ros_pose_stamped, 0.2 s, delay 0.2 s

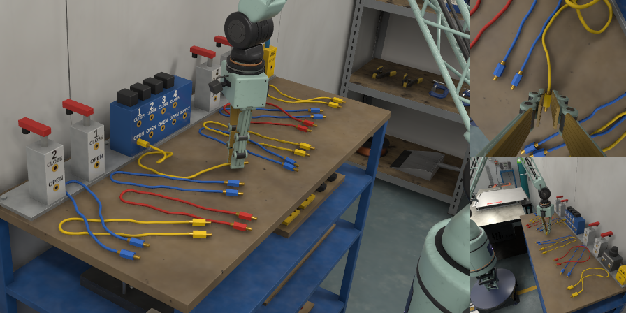R 659 -101 35, 0 0 -100, 76 -65 0, 15. Base. Camera -28 1145 823, 42 -77 -48, -85 -52 9
pose: {position: {x: 0.6591, y: -0.1011, z: 0.0349}, orientation: {x: 0.908, y: 0.419, z: 0.000, w: 0.001}}
gripper: {position: 0.0152}
base: {forward: 0.0000, left: 0.0000, turn_left: 0.000}

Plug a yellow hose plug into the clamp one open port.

pose: {position: {x: 0.6804, y: -0.0634, z: 0.1034}, orientation: {x: 0.803, y: 0.596, z: 0.001, w: -0.001}}
gripper: {position: 0.0005}
